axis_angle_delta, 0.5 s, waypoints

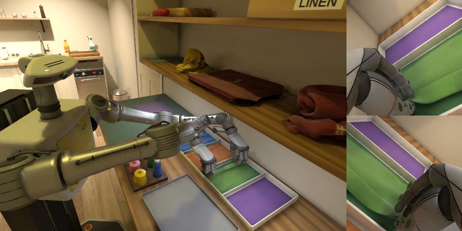R 639 138 34, 8 -11 -99, 61 -78 13, 7, tips 17 40 134, 25 62 135, 7 62 135, -11 44 68. L 805 230 33, 8 -11 -99, -57 81 -14, 6, tips 17 -40 134, 26 -63 136, 7 -63 135, -11 -45 68. Base. Camera 483 -557 699, -2 89 -46, 100 3 2

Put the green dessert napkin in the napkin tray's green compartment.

right position: 0.0 0.0 2.5; rotation: 0.04 -0.87 -0.50 0.1; gripper: 1.6; thumb: -0.1 -0.5 0.0; index: 0.0 0.5 0.0; middle: 0.0 0.5 0.0; ring: 0.0 -0.1 0.4
left position: 0.1 -0.1 2.5; gripper: 1.6; thumb: -0.1 0.6 0.0; index: 0.0 -0.4 0.0; middle: 0.0 -0.4 0.0; ring: 0.0 0.2 0.3
base: 0.0 0.0 0.0
